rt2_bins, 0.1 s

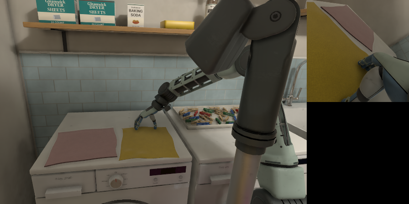R 781 263 862, 0 2 -100, 3 100 2, 81, tips 13 -7 103, 18 89 104, 3 90 106, -11 90 102, -24 88 86. Camera -96 398 1294, 93 -18 -31, -18 -98 3

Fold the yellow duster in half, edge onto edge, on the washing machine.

0 138 128 128 128 128 128 0 128 128 128 128 128 128 128 128 128 128 128 128 128 128 128
